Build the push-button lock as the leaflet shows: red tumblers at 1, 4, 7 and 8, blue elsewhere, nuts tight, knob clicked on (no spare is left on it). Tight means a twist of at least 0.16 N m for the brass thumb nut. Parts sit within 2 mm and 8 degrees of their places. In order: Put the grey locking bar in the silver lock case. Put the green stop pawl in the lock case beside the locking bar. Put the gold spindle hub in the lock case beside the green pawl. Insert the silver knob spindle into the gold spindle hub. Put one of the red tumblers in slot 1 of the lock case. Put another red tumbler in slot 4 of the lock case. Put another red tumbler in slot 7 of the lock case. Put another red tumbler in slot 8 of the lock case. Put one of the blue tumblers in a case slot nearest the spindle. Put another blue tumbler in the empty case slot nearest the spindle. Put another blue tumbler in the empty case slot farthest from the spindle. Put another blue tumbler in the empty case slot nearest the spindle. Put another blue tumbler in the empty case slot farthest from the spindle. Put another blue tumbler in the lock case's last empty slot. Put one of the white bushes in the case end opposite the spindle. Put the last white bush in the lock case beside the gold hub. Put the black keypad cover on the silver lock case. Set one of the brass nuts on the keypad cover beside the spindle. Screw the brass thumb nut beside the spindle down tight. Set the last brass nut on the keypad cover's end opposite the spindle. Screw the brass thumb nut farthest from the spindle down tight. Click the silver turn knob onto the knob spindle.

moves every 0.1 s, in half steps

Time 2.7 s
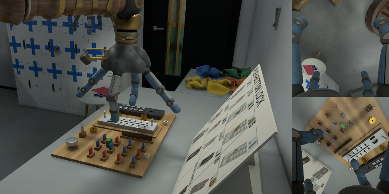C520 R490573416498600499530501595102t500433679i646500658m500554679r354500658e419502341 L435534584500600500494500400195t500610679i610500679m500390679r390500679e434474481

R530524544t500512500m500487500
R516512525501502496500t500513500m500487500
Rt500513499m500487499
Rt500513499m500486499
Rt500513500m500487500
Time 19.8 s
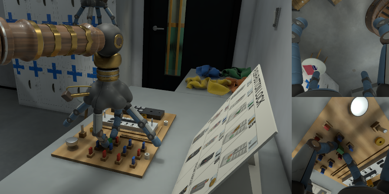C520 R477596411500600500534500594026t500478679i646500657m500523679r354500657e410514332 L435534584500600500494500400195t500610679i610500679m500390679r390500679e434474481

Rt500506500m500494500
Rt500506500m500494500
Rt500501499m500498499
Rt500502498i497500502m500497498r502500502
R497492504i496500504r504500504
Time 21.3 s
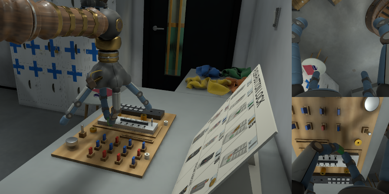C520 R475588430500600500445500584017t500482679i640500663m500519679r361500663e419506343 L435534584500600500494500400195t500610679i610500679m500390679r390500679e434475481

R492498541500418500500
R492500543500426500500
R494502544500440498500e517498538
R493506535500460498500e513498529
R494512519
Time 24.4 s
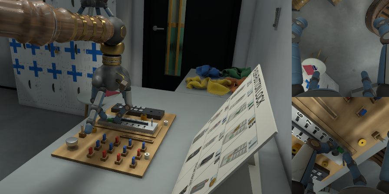C520 R474593443496600499406496533029t500475679i641500662m500523679r358500661e424508354 L435534584500600500494500400195t500610679i610500679m500390679r390500679e434474481

Ri504500496
R498492500t500501500
R498478500
R507462505r499500499
R524450513500502500500t500501500i503500497e512472523
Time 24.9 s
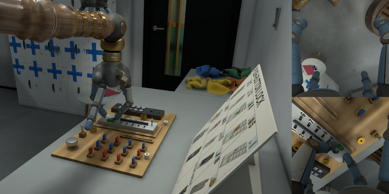C520 R474589443496600499406496533030t500475679i640500663m500524679r355500658e424506354 L435534584500600500494500400195t500610679i610500679m500390679r390500679e434474481

R545456523500510500500i503500498e519474542
R567476533500520498500e523488563
R580492541499526494500i505500496e523496575
R582498542499530494500i505500496
R571510536499526494500
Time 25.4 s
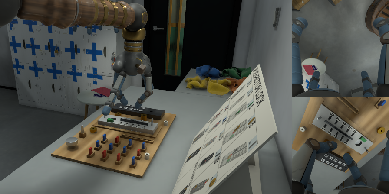C520 R493583452497600500413498550029t500475679i644500659m500524679r354500658e430502371 L436534584500600500494500400195t500610679i610500679m500390679r390500679e434475481

R554528526499514494500
R536536517501506496500
R515532507501502496500
R502522500
hold
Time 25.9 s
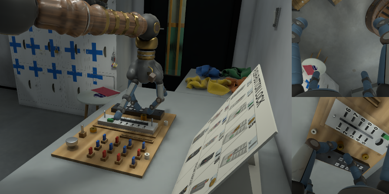C520 R502591457499600499417500556030t500475679i646500658m500524679r354500658e431507381 L435534584500600500494500400195t500610679i610500679m500390679r390500679e434474481

hold
hold
hold
R498510498
R497522495e500510510
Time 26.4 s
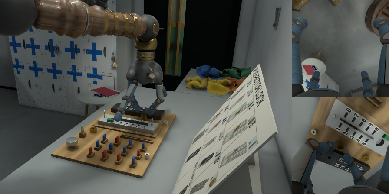C520 R502592456500600499417500556030t500475679i646500658m500524679r354500658e431507381 L435534584500600500494500400195t500610679i610500679m500390679r390500679e434474481

R496524497
R498518498
hold
hold
hold
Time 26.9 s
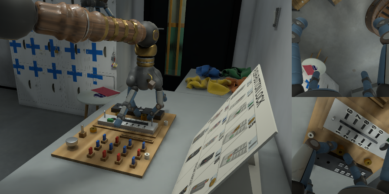C520 R502596456500600499417500556030t500475679i646500658m500524679r354500658e431509381 L435534584500600500494500400195t500610679i610500679m500390679r390500679e434474481

hold
hold
R496498497
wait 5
R498498500
hold
hold
R496498499
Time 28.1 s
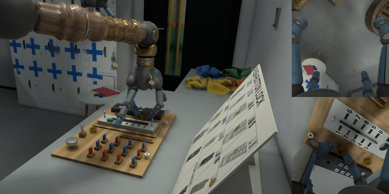C520 R502596456500600499417500556030t500475679i646500658m500524679r354500658e431509381 L435534584500600500494500400195t500610679i610500679m500390679r390500679e434474481

Rt500503500m500498500
Rt500505500m500495500
Rt500505500
Rt500505500m500495500
Rt500500499m500495500
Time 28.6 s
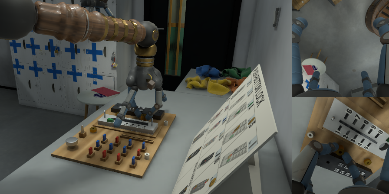C520 R502596456500600499417500556020t500481679i646500658m500520679r354500658e430509381 L435534584500600500494500400195t500610679i610500679m500390679r390500679e434474481

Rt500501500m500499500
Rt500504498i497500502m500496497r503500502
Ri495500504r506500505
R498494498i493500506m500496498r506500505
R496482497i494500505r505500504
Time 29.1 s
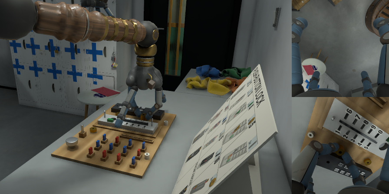C520 R502596456500600499417500556019t500481679i640500662m500519679r360500662e431509381 L435534584500600500494500400195t500610679i610500679m500390679r390500679e434474481

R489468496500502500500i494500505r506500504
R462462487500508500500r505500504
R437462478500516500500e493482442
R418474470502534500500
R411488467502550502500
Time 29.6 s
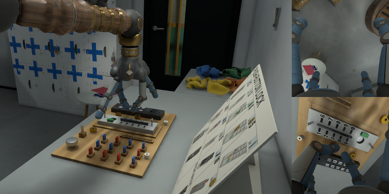C520 R487588451501600500430501571012t500484677i636500666m500516677r365500666e429505368 L435534584500600500494500400195t500610679i610500679m500390679r390500679e434474481

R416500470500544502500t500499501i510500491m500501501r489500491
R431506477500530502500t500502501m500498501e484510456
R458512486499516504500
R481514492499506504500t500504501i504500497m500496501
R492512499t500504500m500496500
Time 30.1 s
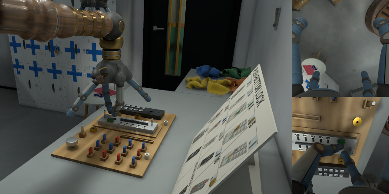C520 R475590447500600500445500584007t500487679i646500657m500514679r355500658e425507356 L435534584500600500494500400195t500610679i610500679m500390679r390500679e434474481

Rt500505500m500495500
Rt500505500m500494500
Rt500505500m500495500
R500496500500502500500t500501500m500499499
R506492503500508500500t500496500m500504499
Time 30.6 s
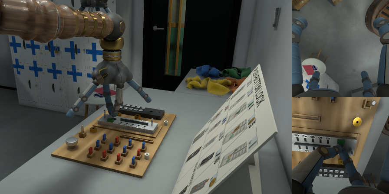C520 R475590447500600499446500584000t500492679i646500657m500509679r354500658e425508357 L435534584500600500494500400195t500610679i610500679m500390679r390500679e434474481

R513488506500518500500t500491499m500510499
R521492508500544498500t500485500m500514500
R525496509498570498500t500488500e507506526
R525498509498584500500e509504530
R525498509498588498500e509506530
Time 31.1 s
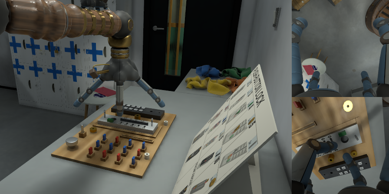C520 R482589450500600499500501600028t500476679i646500657m500523679r354500658e426508362 L435534584500600500494500400195t500610679i610500679m500390679r390500679e434474481

R523500508498590498500e507508528
R521498508498590498500m500501500
R521496508497588495500
R521498508497588495500e505510529
R521498510499590496500e506506532
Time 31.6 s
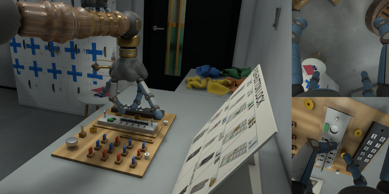C520 R488589452500600496576503565029t500476679i646500657m500524679r354500658e428510369 L435534584500600500494500400195t500610679i610500679m500390679r390500679e434474481

R523498508499588496500e506510534
R525500509499584496500e506510536
R525502509499574496500e506506536
R521504508499548496500
R515510505498520498500
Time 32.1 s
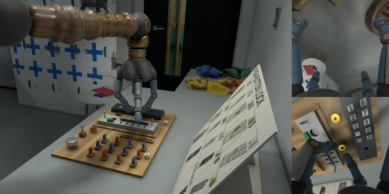C520 R495590455500600495600501507029t500476679i646500657m500524679r354500658e429512377 L435534584500600500494500400195t500610679i610500679m500390679r390500679e434474481

R508508501500506498500
hold
hold
hold
R498510498
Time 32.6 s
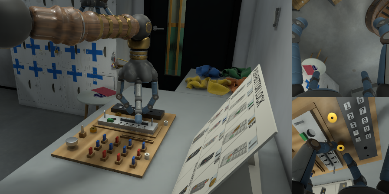C520 R496591455500600495600500506029t500476679i646500657m500524679r354500658e429512378 L435534584500600500494500400195t500610679i610500679m500390679r390500679e434474481

R500522500
R498524500
R498518500
R498510498
hold
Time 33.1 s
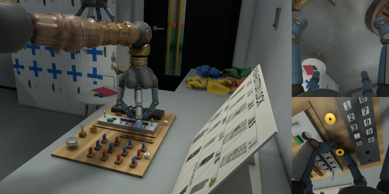C520 R496596455500600495600500506029t500476679i646500657m500524679r354500658e429515379 L435534584500600500494500400195t500610679i610500679m500390679r390500679e434474481

hold
hold
Rt500505500m500495500
hold
Rt500505500m500495500
Rt500503500m500494500
